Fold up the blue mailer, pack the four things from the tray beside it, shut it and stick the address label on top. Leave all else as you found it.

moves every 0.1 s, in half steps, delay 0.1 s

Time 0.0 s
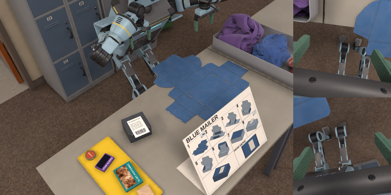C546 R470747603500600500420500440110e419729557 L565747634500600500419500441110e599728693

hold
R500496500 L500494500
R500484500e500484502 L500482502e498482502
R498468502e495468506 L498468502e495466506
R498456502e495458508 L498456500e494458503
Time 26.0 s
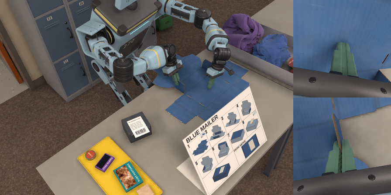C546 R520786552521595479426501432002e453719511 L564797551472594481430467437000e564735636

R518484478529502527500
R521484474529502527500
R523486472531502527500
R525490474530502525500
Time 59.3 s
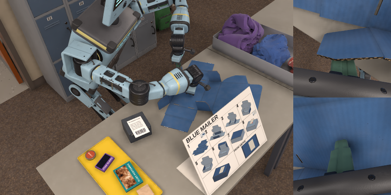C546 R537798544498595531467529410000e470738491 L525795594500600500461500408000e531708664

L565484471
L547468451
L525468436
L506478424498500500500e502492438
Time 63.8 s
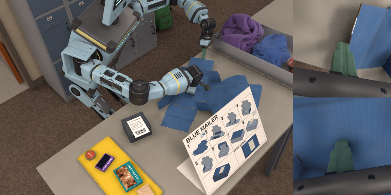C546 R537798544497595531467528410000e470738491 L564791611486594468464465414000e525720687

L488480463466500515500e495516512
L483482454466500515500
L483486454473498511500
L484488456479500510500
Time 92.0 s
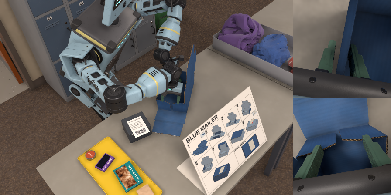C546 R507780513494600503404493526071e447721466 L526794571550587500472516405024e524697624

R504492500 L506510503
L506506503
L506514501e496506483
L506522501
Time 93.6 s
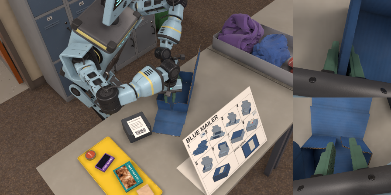C546 R505769502496600501401497487019e440717462 L526794570546588493473506404013e525697628

R493508455500454496500 L500498496496498504500
R492508457500458496500 L500498496497498506500
R495506475500474498500 L500498498
L500498500500500500500
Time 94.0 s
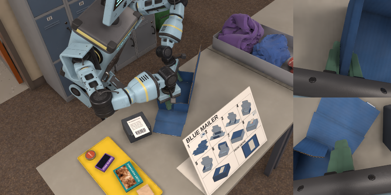C546 R504771492499600501411500454000e433719459 L526794569542590489474500404009e526698632

R500500500 L500500500500500500496
hold
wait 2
L498502502
R498500502
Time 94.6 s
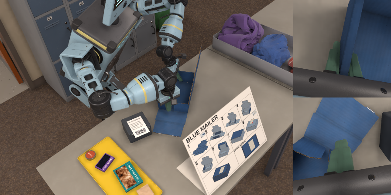C546 R503771491499600501413500450000e433719458 L526794569542590489474500404009e526697632

hold
hold
hold
L521500506500502500500
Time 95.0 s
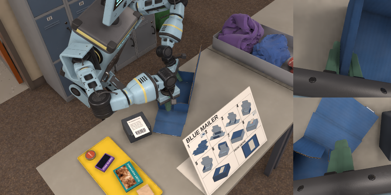C546 R503771491499600501413500450000e432719458 L526794569542590488474500403009e526698632

L543500509500504500500e511508533
R500502500 L551500509500504500500e516522542
L549500509500504500500e514524540
L549500509500504498500e511522533
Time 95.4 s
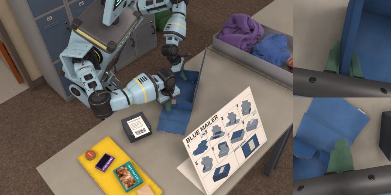C546 R503771491499600501413500450000e432719458 L535794571542590487471500404009e528700638

L551500509500504498500e510526535
L551502509
L547502511500502500500
L527500507
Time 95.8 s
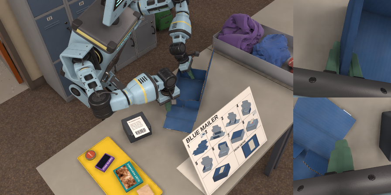C546 R503771491499600501413500450000e432719458 L546794573542590486468500405009e531705646

L508500501
hold
hold
R512522481500476500500 L478502496
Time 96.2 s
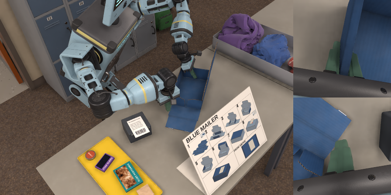C546 R503771491499600501413500450000e432719458 L548794573542590486468500405009e531705647

R524544464500452498500 L457504491502498500500
R529554457500446498500 L449506491502496500500
R529554457500446500500 L449508491502496502500
R526556459500446500500e517516508 L449510491500496502500
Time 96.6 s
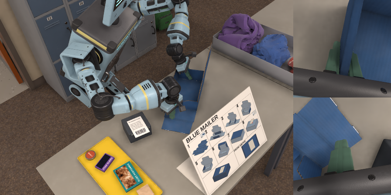C546 R508781483499600501434500425000e434723459 L540794572543589487470500405009e531705644

R526560459500446498500 L446512492500496502500
R522566466500458498500 L448514493502496502500
R514576477500472500500 L450516493502496500500
R507558489498486498500 L466516496
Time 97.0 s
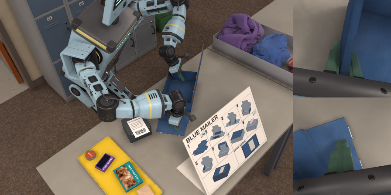C546 R513795476499600501465500406000e437728460 L529795570543590488474500404009e530705638

R502532498
R500526500500500500500
L498516500
hold
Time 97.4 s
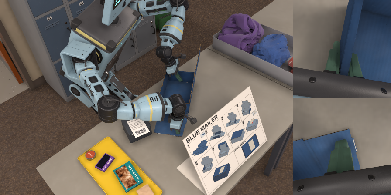C546 R514798475500600500469500405000e438731461 L526795569543590489475500403009e530705635

hold
R500512500 L498512500
R500500500 L498506500
R500486500 L498502500
R500476500 L504498500
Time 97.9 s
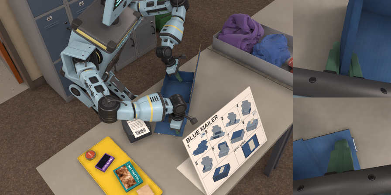C546 R514798475499600500469500405000e438731461 L526795569543590489475500403009e530705635

R500480500 L527496507500504502500
L553498512500506502500
L565500513500506500500e504496537
L565500515500506500500e502494534
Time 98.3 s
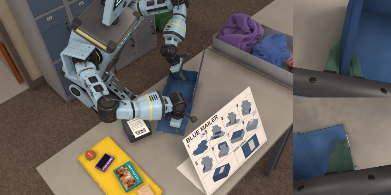C546 R514795475500600500468500405000e438729461 L534794571542590487471500404009e530705640

L563500515500508500500e502498534
L559500512500506500500e503502530
L537500508e501500514
L512500503500500498500
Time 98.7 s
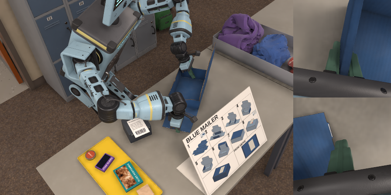C546 R514795475500600500468500405000e438729461 L547794574541590485466500406009e531705647

L500500500
hold
R498502502 L500502500
R492512503500502500500 L500506500500502502500
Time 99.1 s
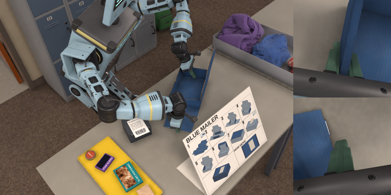C546 R514795475500600500468500405000e438729461 L547794574542590485466500406009e531704647

R485524505 L500512500502502502504
R487528505500502500500 L498514500502500500500
R496526502 L498518500
L498520500
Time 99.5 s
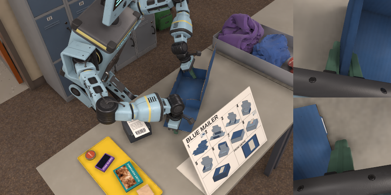C546 R511799476500600500467500406000e436731460 L547794574542590485465500406009e531705647

R502516498
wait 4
R501512508
R502508516
R506508523
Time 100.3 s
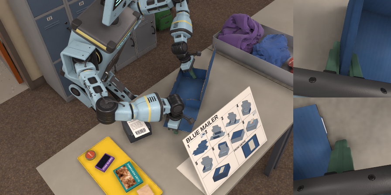C546 R511799476500600499467500406000e436731460 L547794574542590485466500406009e531705647

R506508519
R505508513
hold
R503506506
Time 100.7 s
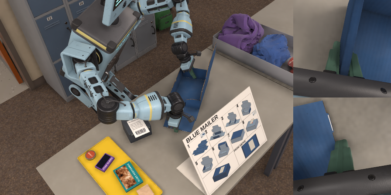C546 R512799478500600499467499406000e437731460 L547794574542590485466500406009e531705647

R503502506506500501500
R503498506508500499500e496492498
R503492506508498497500e496494498
R505486509517498494500e488502495
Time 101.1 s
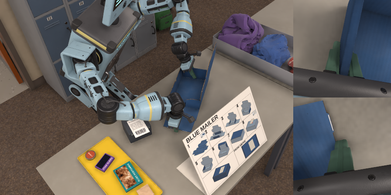C546 R512799479500600502466502406000e437731460 L547794574542590485466500406009e531705647

R505484509527500491500e477504490
R505482511529500489500
R507480511529500489500
R507480513531498489500
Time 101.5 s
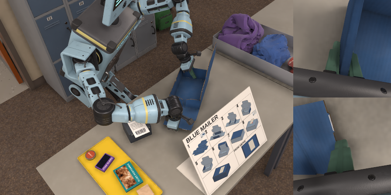C546 R512796479506598517467518407000e432731458 L547794574542590485466500406009e531705647

R509480515531498489500
R510482519533500487500
R511482525533500487500
R515480534533500487500
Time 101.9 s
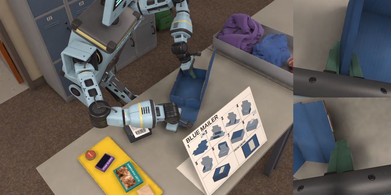C546 R513791481513591539469541414000e428734457 L547795574542590485466500406009e531705647

R518480542533500487500
R518484544529500489500
R518490542523500492500
R513494528513500495500
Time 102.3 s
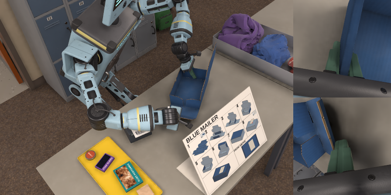C546 R515787489520578559474562426000e426738457 L547795574542590485466500406009e531705647

hold
hold
hold
hold
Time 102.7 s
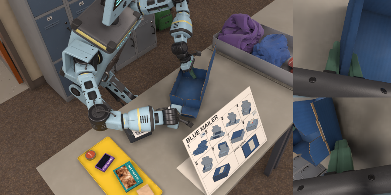C546 R517786492522574563475567430000e427739457 L547795574542590485466500406009e531705647

R507524513485500507500
R510542521471500511500
R508538519460498514500e537476510
R503528506454498517500e543466512
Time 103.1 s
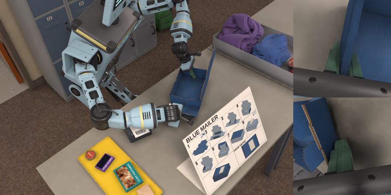C546 R517791495519582555473558423000e430738458 L547795574542590485466500406009e531705647

R504522502450500519500
R504524502450500519500
R504530504452500519500
R503530506454500517500
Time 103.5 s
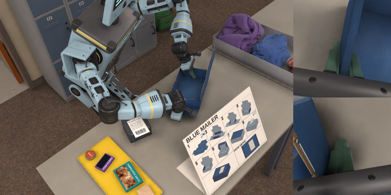C546 R518796496507597523468524408000e440732462 L547795574542590485466500406009e531705647

R505520509471500511500
R505510511
R503506506
R503504506504498498500
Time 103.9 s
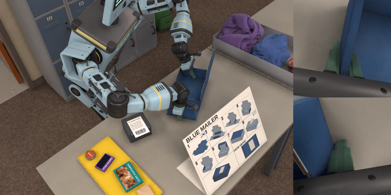C546 R518799497500600500466500406000e448730467 L547795574542590485466500406009e531705647

R505500509508498497500
R503494506513500495500
R503488506521500492500
R503484506529500491500
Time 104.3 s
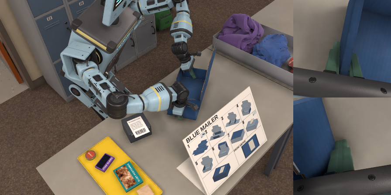C546 R518798498502600505467506406000e446730466 L547795574541590485466500406009e531705647

R505484509531500489500
R505484509531500489500
R507480511531500489500
R508476517529500489500
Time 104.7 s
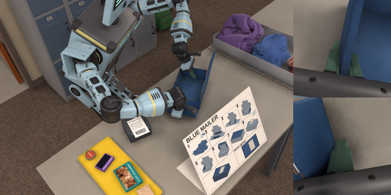C546 R519795499509596527468529410000e440733462 L547795574541590485466500406009e531705647

R513470531519500492500e498496498
R516466542508500497514
R511476525513500495511
R503490494521500492520
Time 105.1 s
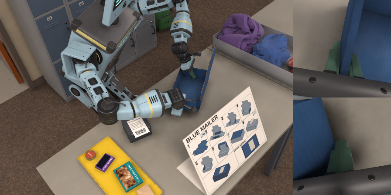C546 R520788504514590540470543415002e438733461 L547795574541590485466500406009e531705647

R495494475527500491500
R493492473527500489518
R495492475527500489500
R496492483525500491508
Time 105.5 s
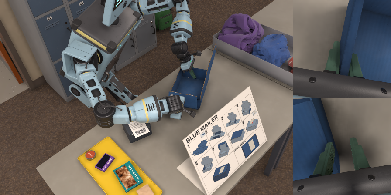C546 R520786501519581556473559424034e432737459 L547795574541590485466500406009e531705648

R508486517519500494500
R522480555512500497507
R527482567
R524488563500500500492e529492511
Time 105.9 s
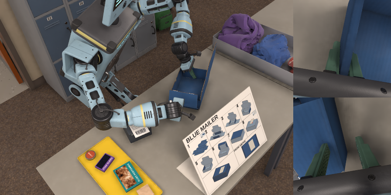C546 R521783505523570567477571434048e431740459 L547795574541590485466500406009e531705647

R523492565489500505500e543480516
R525496565477500510500e552468521
R517502546473500511508
R510506523473500511516
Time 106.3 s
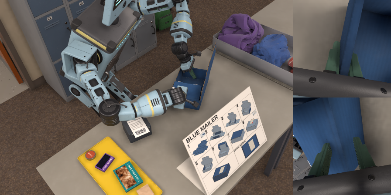C546 R526780519521576561474565428040e440736463 L547795574541590485466500406009e531705647

R505508513473498511500
R505506509471498509509
R505506509471500509500
R505504509473500509500
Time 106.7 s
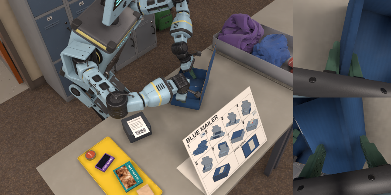C546 R527781523515589543471546416063e448729467 L547795574541590485466500406009e531705647

R504504504483500506500
R504504500494500503500
hold
R502502498
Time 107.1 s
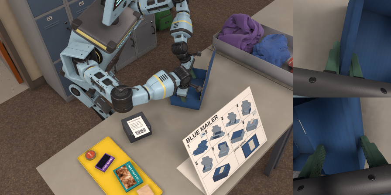C546 R528781524511594531469533411063e453726471 L547795574541590485466500406009e531705647

R500504498498500502495
R500518498483500506500
R500532498469500511489
R500534496467500513500
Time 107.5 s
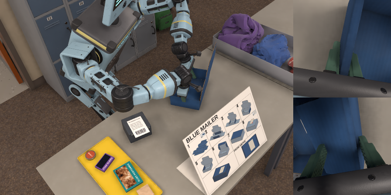C546 R528783524509596526468527409058e455725472 L547795574541590485466500406009e531705647

R499536494470500513488
R497532490481500508500
R497526492492500503500
R499516492496500502500
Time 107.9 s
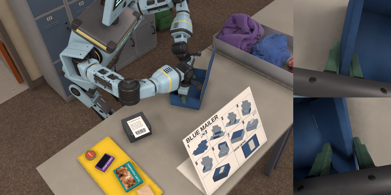C546 R527788522502600505467505406038e461723478 L547795574541590485466500406009e531705647

R500508496
hold
hold
R500512498498500502495
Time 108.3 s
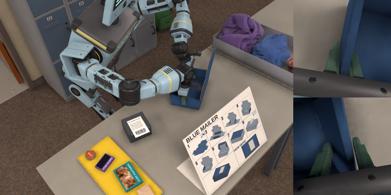C546 R527790522501600503467503406037e461724478 L547795574541590485466500406009e531705647

R500522496494500503491
R501528494
R500530496498500502490
R499518492500500500500
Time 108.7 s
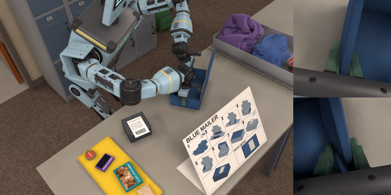C546 R527793521500600500467500406029e462725479 L547795574541590485466500406009e531705647

R497514490500500500490
R497514486500500502490e496498496
R496514483498500502490
R496514483496500502490
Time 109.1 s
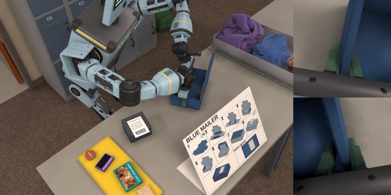C546 R526794521500600502467502406022e461725478 L547795574541590485466500406009e531705647

R497514486494500499490
R501514486489500487490
R506514484485502472500
R509512487481502466500
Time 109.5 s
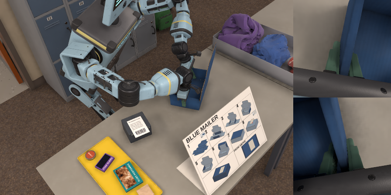C546 R526794520505600500467502406016e460724476 L547795574541590485466500406009e531705647

R511510487482502464500
R513506487484500462500
R513506489486500464494
R509514491490502479500
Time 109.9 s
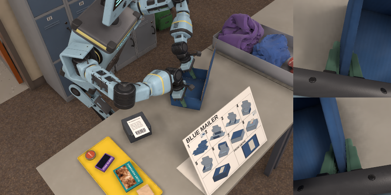C546 R528794519532594490467501405013e455723472 L547795573541590485466500406009e531705647

R506524497497502492500
R502532498
R500536498
R500536498
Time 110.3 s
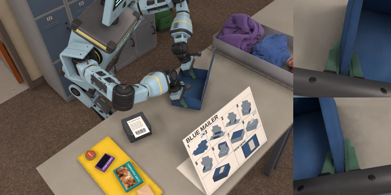C546 R529796518541590486467500406010e454725471 L547795573541590485466500406009e531705647

hold
hold
R502518498 L502510500
R504506500500500498512 L502504498500500500514
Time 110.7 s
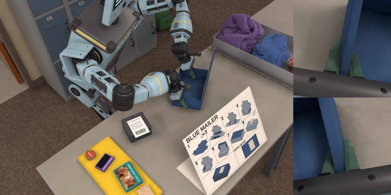C546 R528796518540590486467500406010e455725472 L547795573541590485466500406009e531705647

R504502500 L502502498500498500513
hold
hold
R502500500500502498504 L500498500500502500504
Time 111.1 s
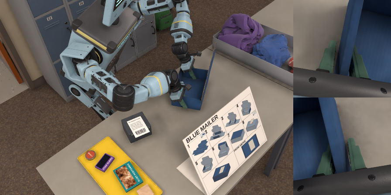C546 R528796518540591486467500405022e454725471 L547794573541590486467500405022e531705647

R496476504502502504500 L494474501502500504500
R487446507501500508505 L485446505503500508506
R481430506503500508500 L481432508503500510500
R479430506505500511504e490452497 L481430508505500511504
